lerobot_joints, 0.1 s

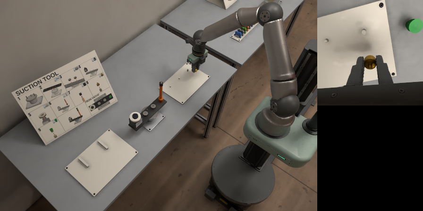R joints 122 39 32 105 -28 44 -156, -24 -502 58, 0 0 -100, -99 14 0, 21. Torso joints 493. Base. Camera 971 69 1249, -45 -38 -81, -66 75 1
{"j1.pos": 121.6, "j2.pos": 38.9, "j3.pos": 31.9, "j4.pos": 105.4, "j5.pos": -28.3, "j6.pos": 43.9, "j7.pos": -156.4, "grip.pos": 19, "t1.pos": 492.9, "forward.pos": 0.0, "left.pos": 0.0, "turn_left.pos": 0.0}

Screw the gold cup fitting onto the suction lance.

{"j1.pos": 119.4, "j2.pos": 35.4, "j3.pos": 35.0, "j4.pos": 105.5, "j5.pos": -26.4, "j6.pos": 47.6, "j7.pos": -157.0, "grip.pos": 10, "t1.pos": 492.9, "forward.pos": -0.2, "left.pos": 0.0, "turn_left.pos": 0.0}
